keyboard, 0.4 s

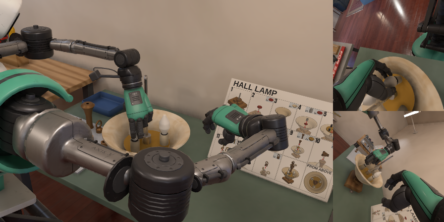R 138 513 825, -10 81 57, -62 -50 60, 28, tips 15 25 124, 24 68 125, 6 69 125, -10 40 66, -21 39 60. L -92 585 967, -1 95 32, -31 -31 90, 29, tips 16 -25 125, 24 -69 125, 6 -68 124, -10 -40 60, -21 -40 54. Base. Camera 1504, 1 47 88, 100 -1 0

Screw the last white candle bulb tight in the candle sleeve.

L> a1 r1 i2 e43 j2 x15 ring 0 -1 -1 little 0 -1 -1
